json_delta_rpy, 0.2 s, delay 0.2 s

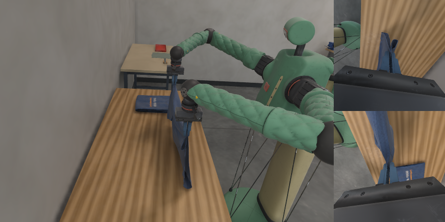R 682 -265 346, 1 0 -100, 100 1 1, 5. L 673 332 347, 0 0 -100, 100 3 0, 4. Base. Camera 835 1176 910, -7 -88 -47, -100 5 6

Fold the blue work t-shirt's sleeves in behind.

{"right": {"position": {"x": -23.1, "y": -0.2, "z": 27.8}, "rotation": {"roll": 0.0, "pitch": -0.2, "yaw": -0.4}, "grip": 0.00}, "left": {"position": {"x": -17.8, "y": 0.3, "z": 26.9}, "rotation": {"roll": 0.0, "pitch": -0.1, "yaw": -0.7}, "grip": 0.00}}
